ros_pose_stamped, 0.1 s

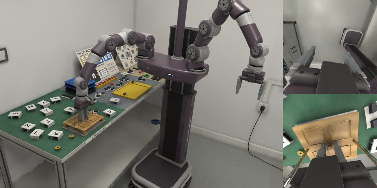R 554 -272 55, 0 0 -100, -100 -10 0, 30. L 174 529 323, 0 0 -100, 0 -100 0, 94. Base. Camera 1376 716 817, -74 -52 -43, -59 81 4
right_pose: {position: {x: 0.5539, y: -0.2721, z: 0.0553}, orientation: {x: -0.741, y: 0.672, z: 0.001, w: 0.001}}
right_gripper: {position: 0.0301}
left_pose: {position: {x: 0.1741, y: 0.5287, z: 0.3232}, orientation: {x: 1.000, y: 0.000, z: -0.001, w: 0.001}}
left_gripper: {position: 0.0940}
base: {forward: 0.0000, left: 0.0000, turn_left: 0.000}

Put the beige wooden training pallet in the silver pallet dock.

right_pose: {position: {x: 0.5537, y: -0.2725, z: 0.0570}, orientation: {x: -0.741, y: 0.672, z: 0.001, w: 0.001}}
left_pose: {position: {x: 0.1742, y: 0.5287, z: 0.3232}, orientation: {x: 1.000, y: 0.000, z: 0.000, w: 0.000}}
